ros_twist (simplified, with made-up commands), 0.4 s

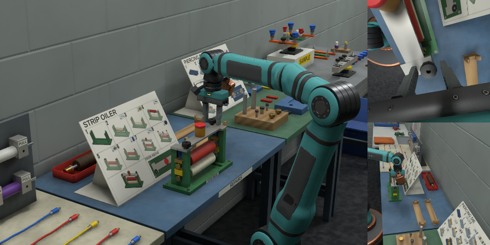R 351 -207 992, 0 0 -100, 94 -33 0, 46. Base. Camera -169 1783 1724, 28 -90 -34, -95 -30 0

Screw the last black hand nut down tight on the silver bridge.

twist: {linear: {x: -0.021, y: 0.007, z: 0.103}, angular: {x: 0.00, y: 0.01, z: -0.01}}
gripper: {position: 0.084}
cmd_vel: {linear: {x: 0.000, y: 0.000}, angular: {z: 0.000}}
